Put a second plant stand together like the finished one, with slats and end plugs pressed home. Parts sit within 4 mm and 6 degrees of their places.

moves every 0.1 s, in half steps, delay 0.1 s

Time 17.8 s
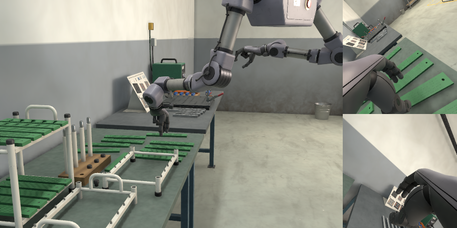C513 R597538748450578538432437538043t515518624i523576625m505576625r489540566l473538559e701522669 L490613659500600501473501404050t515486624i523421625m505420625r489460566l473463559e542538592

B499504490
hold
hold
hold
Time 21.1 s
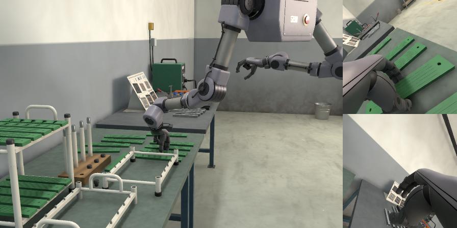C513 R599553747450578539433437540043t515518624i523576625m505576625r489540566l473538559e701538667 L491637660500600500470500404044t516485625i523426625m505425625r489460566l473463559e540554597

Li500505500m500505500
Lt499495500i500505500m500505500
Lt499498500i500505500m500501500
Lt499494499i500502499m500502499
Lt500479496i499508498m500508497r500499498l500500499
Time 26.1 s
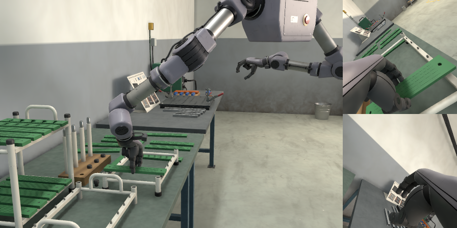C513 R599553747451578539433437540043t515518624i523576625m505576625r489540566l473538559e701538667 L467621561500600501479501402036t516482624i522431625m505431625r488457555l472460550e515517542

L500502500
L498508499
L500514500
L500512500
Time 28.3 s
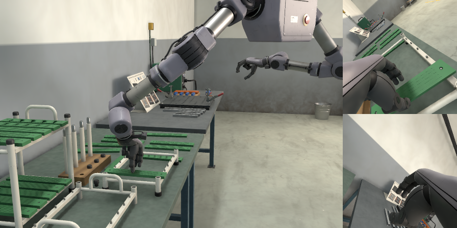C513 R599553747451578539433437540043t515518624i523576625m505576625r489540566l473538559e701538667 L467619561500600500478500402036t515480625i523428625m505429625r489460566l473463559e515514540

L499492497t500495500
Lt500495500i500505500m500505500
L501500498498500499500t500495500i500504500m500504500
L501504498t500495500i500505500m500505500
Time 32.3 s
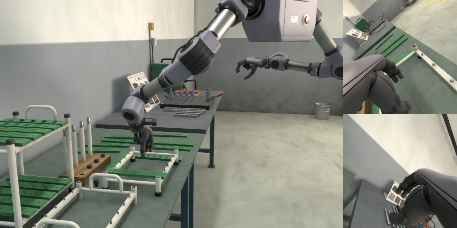C513 R599553747451578539433437540043t515518624i523576625m505576625r489540566l473538559e701538667 L475617600500600500477500403052t514487624i523420625m505420626r489460566l473462559e522522542

L522514606
L524514605500502500500
L524512605
L523512604
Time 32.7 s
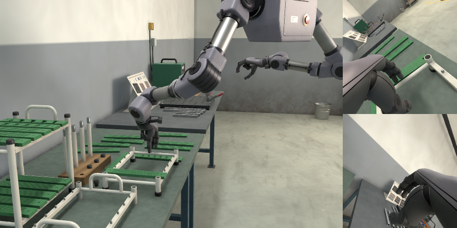C513 R599553747451578539433437540043t515518624i523576625m505576625r489540566l473538559e700538667 L480620623500600500476500403051t515486624i523421625m505421626r489460566l473462559e530539556

L523518604502502501500
L519524590
L511536556
L506538525
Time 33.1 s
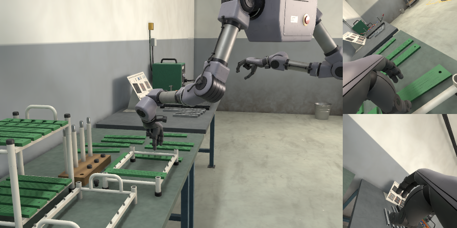C513 R599553747451578539433437540043t515518624i523576625m505576625r489540566l473538559e700538667 L484626641500600501475501403051t515486624i523421625m505421626r489460566l473462559e536549574

L503524505
hold
L500500500
hold
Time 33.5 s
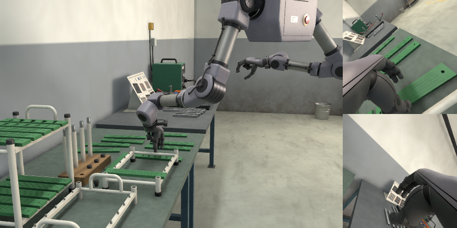C513 R599553747451578539433437540043t515518624i523576625m505576625r489540566l473538559e701538667 L484629642500600501475501403051t515486624i523421625m505421626r489460566l473462559e536550576

L501506498
L501520498
L501530498
L502532501
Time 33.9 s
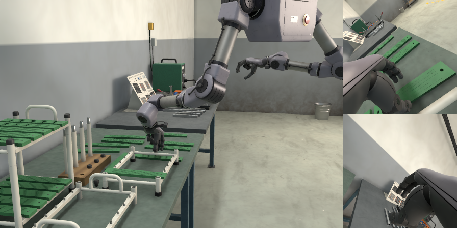C513 R599553747451578539433437540043t515518624i523576625m505576625r489540566l473538559e701538667 L485632642500600501475501403051t515486624i523421625m505421626r489460566l473462559e536550578

L501528498
L500524500
L500520500
hold
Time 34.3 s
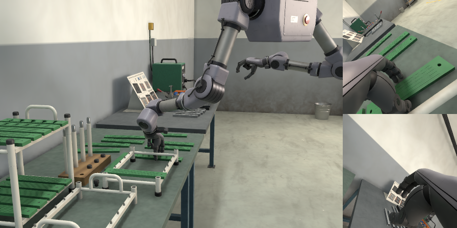C513 R599553747451578539433437540043t515518624i523576625m505576625r489540566l473538559e701538667 L485637642500600501475501403051t516487624i523421625m505421626r489460566l473462559e536551581

L501506498i500501500m500501500
Lt499496500i500504500m500505500
Lt499495500i500505500
Li500505500m500505500
Li500505500m500505500
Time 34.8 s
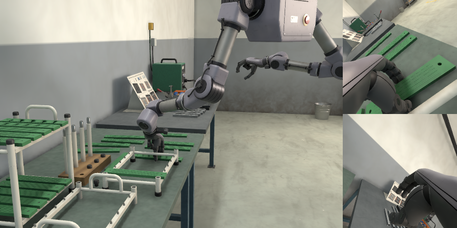C513 R599553747450578539433437540043t515518624i523576625m505576625r489540566l473538559e701538667 L484637642500600500475500403046t516486624i523425625m505425625r489460566l473462559e536551582

Lt499495500i500505500m500505500
Li499506500m500505500
Lt500495500i499506500m500505500
Lt500499500i499506500m500500499
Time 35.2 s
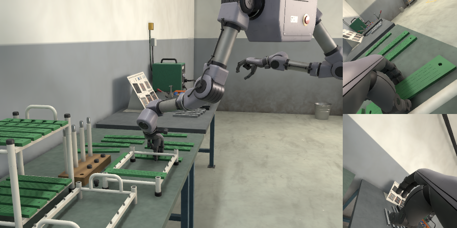C513 R599553747450578539433437540043t515518624i523576625m505576625r489540566l473538559e701538667 L485637642500600501475501403040t515485624i523430626m505430626r489460566l473462559e536551582

Li499507500m500499500
Lt500490499i500506499m500505499
Lt501474495i499511496m500512496r500500497l500500498
Lt503462489i499517494m500517493
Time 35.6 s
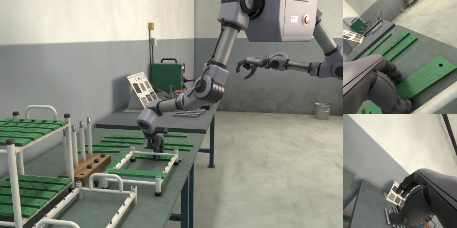C513 R599553747450578539433437540043t515518624i523576625m505576625r489540566l473538559e701538667 L485637642500600501475501403037t515484624i522432626m505432625r489460565l473462559e536551582

L503504497t503463489i499518494r500500497l500500497
L503500499m500517493r500500497
L503494499t503465490m500516494l500500498
L501486498t503468491i499516495m500515494r500500497l500500498
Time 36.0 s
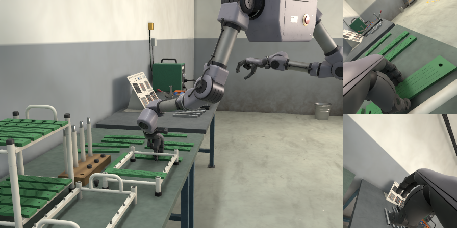C513 R599553747451578539433437540043t515518624i523576625m505576625r489540566l473538559e701538667 L485637642500600501475501403036t515483624i522432625m505432625r489460561l473462556e536551581

L500476500t503472493i499514496m500513495r500499497l500500498
L500472500t503476495i499512497m500511497l500499498
L500474500t502480496i499510497m500510497r500499497l500499498
L500476500t502482497i499509498m500509498l500499498
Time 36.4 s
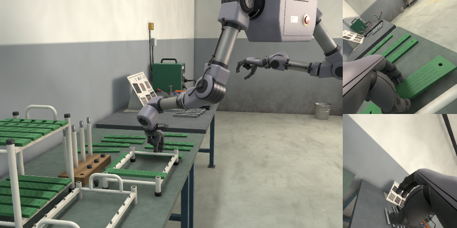C513 R599553747450578539433437540043t515518624i523576625m505576625r489540566l473538559e701538667 L485632642500600501475501403037t515483624i522432625m505432625r488459558l473461553e536550578

L500484500t502483497m500508497r500499498l500499498
Lt502482497r500499499
Lt502479496i499510497m500510496l500499499
Lt502476495i499512497m500511496r500499500
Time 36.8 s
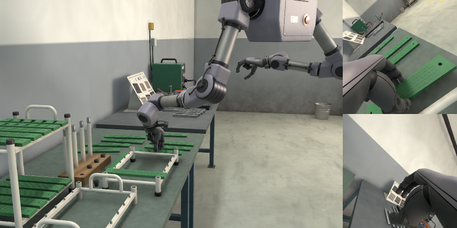C513 R599553747451578539433437540043t515518624i523576625m505576625r489540566l473538559e701538667 L485630642500600501475501403037t515484624i522432626m505432625r488458556l472460551e537550576

L500498500t502474495i499513497m500512496
L500490500t502474494
L498478499
L498462493t502476495i499512497m500511496
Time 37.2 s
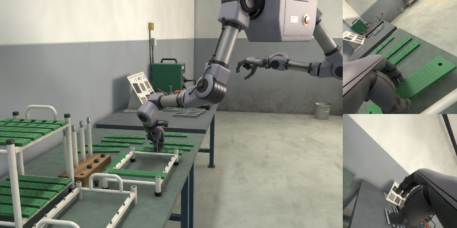C513 R599553747451578539433437540043t515518624i523576625m505576625r489540566l473538559e701538667 L485628642500600501475501403037t515483624i522432626m505432625r488457556l472460551e536550575

L497448484t502478495
L491452457t502479496i499511497m500510497
L483468429500498500500
L479486405t501480496
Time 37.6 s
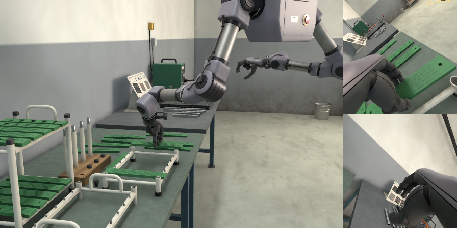C513 R599553747450578539433437540043t515518624i523576625m505576625r489540566l473538559e701538667 L483619633500600501475500403037t515483624i522432626m505432626r488457556l472460551e533544562

L476498393i499510497
L474504388502498501500
L474506388
L475506389500498500500t502479496i499511497m500510496
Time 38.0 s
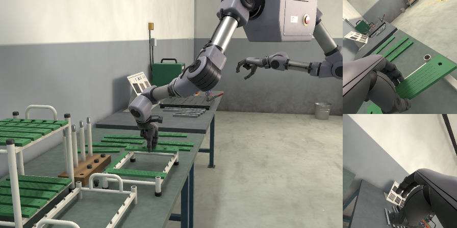C513 R599553747450578539433437540043t515518624i523576625m505576625r489540566l473538559e701538667 L478619610499600501476501403037t515483624i522432626m505432626r488457556l472460551e526529546

L475506391500498500500
L475506391500498500500
L474506386t502477495
L478506400500498500500m500511496
